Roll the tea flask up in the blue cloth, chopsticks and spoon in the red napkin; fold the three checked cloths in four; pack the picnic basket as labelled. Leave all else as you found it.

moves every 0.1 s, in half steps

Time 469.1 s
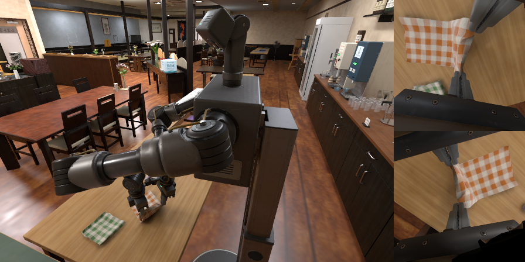C527 R459687425482598496447494585002e454598481 L437689413501600508553506415003e417588358

R472476548 L472480541
R470482549503500501500 L472484544501500502500
R472486551 L472490544
R470490552 L472492544
R468496553 L470496545
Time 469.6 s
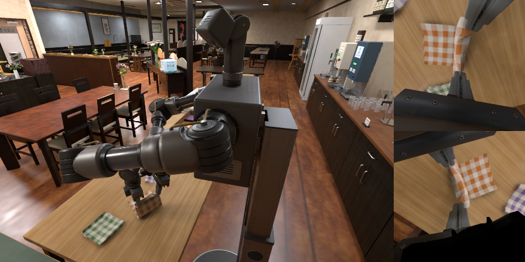C527 R452683437481598497447492585002e453592494 L431686423501600509553507415003e417585366

R468502553 L468502546
R469510550 L471508546501500502500
R468516549 L474512547
R470520545 L474516544
R472522544 L474520540
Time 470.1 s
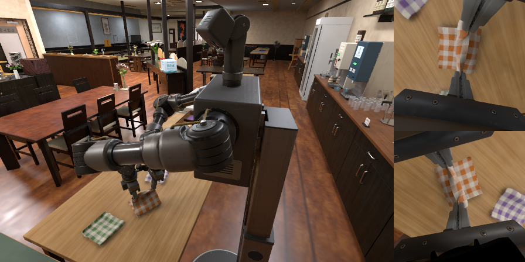C527 R444685449481598497447492585002e457591507 L423688435501600509553507415003e420586377

R475528538501500502500 L478524535
R479532536 L479526533501500502500
R483534528 L482530527
R484534526 L484534523
R487538521 L486536519
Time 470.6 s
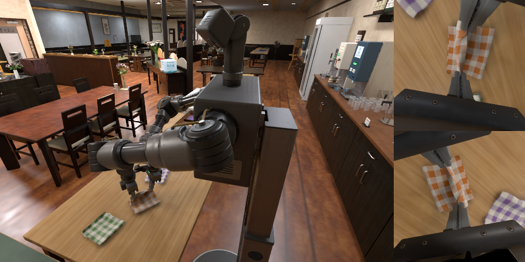C527 R438695458481598498447492585002e461595513 L417696444500600509553508415003e425591386

R489540520 L488534518501500502500
R491542516 L492536513
R493542512501500502500 L493536512
R496534508 L496532508
R499524506 L497524507501500502500
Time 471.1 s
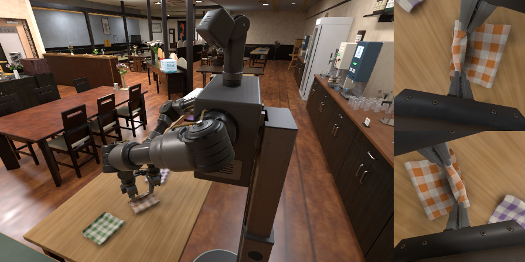C527 R436704462480598498447491584002e464601513 L415705447500600510553508415003e432598393

R499514503
L501504502
R500500500
hold
hold
R502486499 L503488493
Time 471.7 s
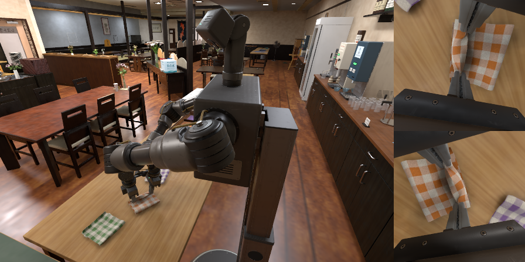C527 R436706462480598498447491584002e464602513 L416706447500599510553509415003e433600394

R504470495499500498500 L507474488
R504452492e487468506 L509460482499500498500e469464473
R507440488499500498500e485460506 L512452475
R512442485 L514450471497500499500
R517450479 L517454469
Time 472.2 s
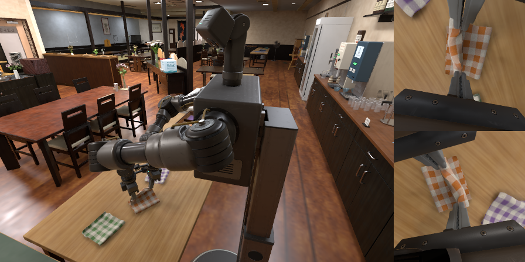C527 R437693459481598497447492585002e462595515 L419695442500600509553508415003e425591386

R520458469 L521462467
R521464464 L521468464
R524470460 L520470462499500498500
R524472460 L519468463
R525476459 L522474461
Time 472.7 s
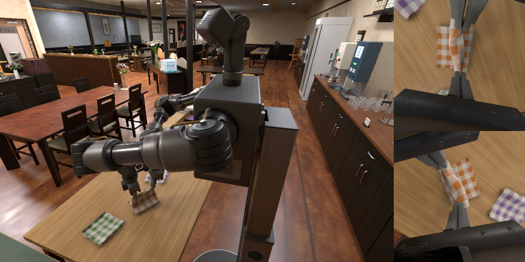C527 R443684450481598497447492584002e458592509 L424686433500600509553507415003e420586376

R527480458499500498500 L524482457
R530490455e484498455 L527492455
R531498453 L528498452
R531500450 L528500449
R530500451e486500444 L527500450
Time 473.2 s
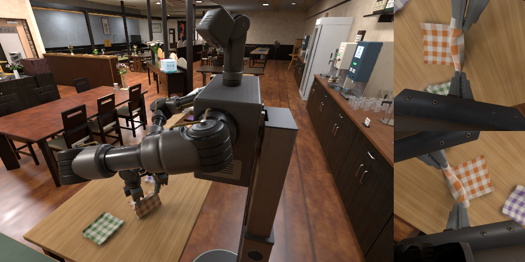C527 R450682439481598497447493585002e454593498 L431685422501600509553507415003e417585365

R526500460e488496450 L522502461
R518502473 L516504474
R507504496 L504504495
R492506517 L490504514
R480506535 L479506533
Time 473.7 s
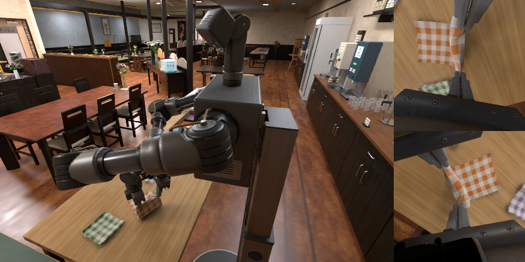C527 R453683434481598497447493585002e453593492 L433685418501600509553507415003e417586361

R474508544 L475508541e504496538
R472506548 L471508546
R472506551 L471506546
R474510547 L473508542
R474514544 L477514537
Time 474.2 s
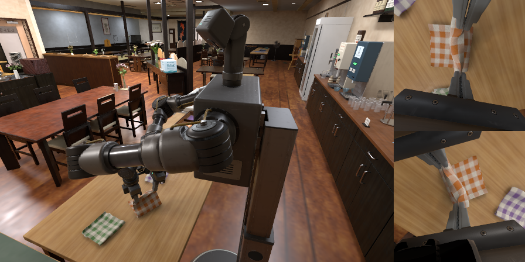C527 R445685446481598497447493585002e456592504 L426688430501600509553507415003e419586371

R478518539 L480520531
R480520535 L480522528
R481522532e510502522 L481522525
R479522533 L482520524
R481524532 L484522523
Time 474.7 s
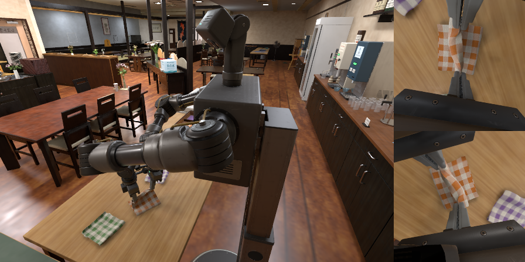C527 R440691455482598497447493585002e459593510 L421693437501600509553507415003e422589379

R486528529 L484522523
R488530525 L487524521
R489532522 L486526519
R490532521 L490526517
R491530523 L490526517
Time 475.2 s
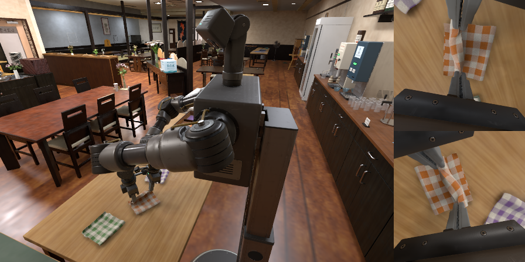C527 R437699460482598496447493585002e462597513 L418700442501600509553507415003e427594386

R493528522 L491524516
R494526516 L492522513
R495524513 L492518510
R495518511 L493518507
R497514507e499502496 L496516505
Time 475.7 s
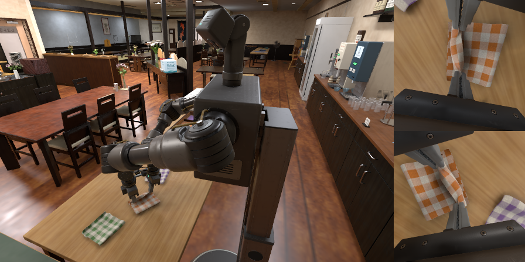C527 R435704463481598496447493585002e464600514 L417705445501600509553507415003e431598392

R499510506 L497512502
R499506503 L498506501
hold
hold
hold
R502496499 L499496496
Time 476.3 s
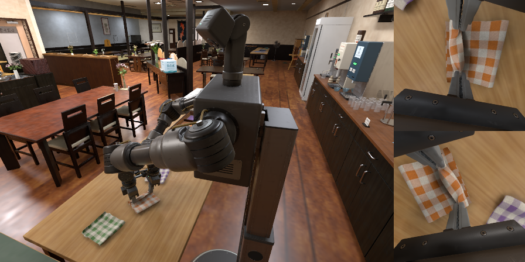C527 R435706463481598497447493585002e463600514 L416706446501600509553507415003e433599394

R504490495 L502490492
R506484491 L505482489
R508480490 L505478487
R508478487 L505476487
R510478486 L507478486
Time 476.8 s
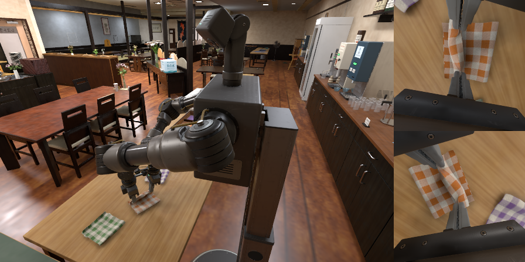C527 R436701461481598497447493585002e463598514 L418702443501600509553507415003e429596389

R510480486 L507480486
R510482486 L509482484
R513484484 L509486482
R514484481 L511490480
R515484480 L511492480
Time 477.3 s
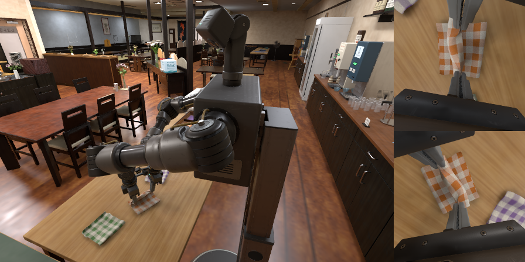C527 R439697456481598496447493585002e461597512 L420698439501600509553507415003e425594383

R514486481 L511492480
R512490485 L509492484
R508492490 L505494489
R502500496 L501500497
R498508504 L498506501
